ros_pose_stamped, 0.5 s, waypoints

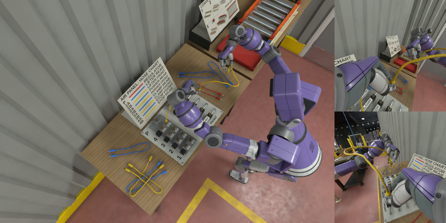R 485 -152 1192, -54 42 -73, 61 79 0, 3, tips 15 34 124, 16 57 125, 7 45 63, -10 43 56. L 574 60 1192, -54 -43 -72, -61 79 -1, 2, tips 17 -35 124, 17 -58 126, 7 -45 63, -10 -43 56. Base. Camera 352 734 2370, 23 -36 -90, -86 -51 -2
right_pose: {position: {x: 0.4851, y: -0.1519, z: 1.1917}, orientation: {x: -0.301, y: -0.880, z: -0.120, w: 0.347}}
right_gripper: {position: 0.0026}
right_thumb: {thumb_x: 0.0155, thumb_y: 0.0335, thumb_z: 0.1240}
right_index: {index_x: 0.0160, index_y: 0.0568, index_z: 0.1251}
right_middle: {middle_x: 0.0067, middle_y: 0.0453, middle_z: 0.0628}
right_ring: {ring_x: -0.0099, ring_y: 0.0429, ring_z: 0.0559}
left_pose: {position: {x: 0.5736, y: 0.0599, z: 1.1924}, orientation: {x: 0.300, y: -0.877, z: 0.125, w: 0.353}}
left_gripper: {position: 0.0019}
left_thumb: {thumb_x: 0.0166, thumb_y: -0.0345, thumb_z: 0.1239}
left_index: {index_x: 0.0167, index_y: -0.0580, index_z: 0.1257}
left_middle: {middle_x: 0.0067, middle_y: -0.0448, middle_z: 0.0627}
left_ring: {ring_x: -0.0099, ring_y: -0.0429, ring_z: 0.0556}
base: {forward: 0.0000, left: 0.0000, turn_left: 0.000}

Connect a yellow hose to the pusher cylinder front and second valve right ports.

right_pose: {position: {x: 0.4851, y: -0.1514, z: 1.1917}, orientation: {x: -0.301, y: -0.880, z: -0.120, w: 0.346}}
right_gripper: {position: 0.0000}
right_thumb: {thumb_x: 0.0195, thumb_y: 0.0593, thumb_z: 0.1130}
right_index: {index_x: 0.0210, index_y: 0.0317, index_z: 0.1130}
right_middle: {middle_x: 0.0067, middle_y: 0.0454, middle_z: 0.0628}
right_ring: {ring_x: -0.0099, ring_y: 0.0429, ring_z: 0.0558}
left_pose: {position: {x: 0.5736, y: 0.0603, z: 1.1924}, orientation: {x: 0.299, y: -0.877, z: 0.125, w: 0.353}}
left_gripper: {position: 0.0000}
left_thumb: {thumb_x: 0.0206, thumb_y: -0.0596, thumb_z: 0.1138}
left_index: {index_x: 0.0209, index_y: -0.0317, index_z: 0.1134}
left_middle: {middle_x: 0.0066, middle_y: -0.0448, middle_z: 0.0626}
left_ring: {ring_x: -0.0098, ring_y: -0.0421, ring_z: 0.0564}
base: {forward: -0.0177, left: 0.0700, turn_left: 0.083}
